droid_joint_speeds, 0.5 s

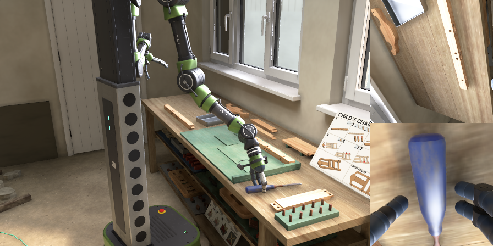R joints 63 5 52 -49 -33 -90, 243 -603 15, 16 -7 -98, 39 92 0, 50, tips 0 -34 146, 12 33 147, -12 33 147. L joints 48 -10 129 -11 -103 -81, 358 460 360, 58 -7 -81, -65 56 -52, 126, tips 0 75 145, 12 -74 147, -12 -74 147. Torso joints 798. Base. Camera -768 -1549 774, 52 79 -32, 83 -56 -3

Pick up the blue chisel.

[0.00, 0.02, -0.05, -0.04, 0.02, 0.04, 0.67, 0.000, 0.011, 0.000, 0.000, -0.009, -0.001, 0.000, -0.010, -0.001, 0.00, 0.00, 0.00, 0.00, 0.00, 0.00, 0.00, 0.000, 0.000, 0.000, 0.000, 0.000, 0.000, 0.000, 0.000, 0.000, 0.000, 0.000, 0.000, 0.000]
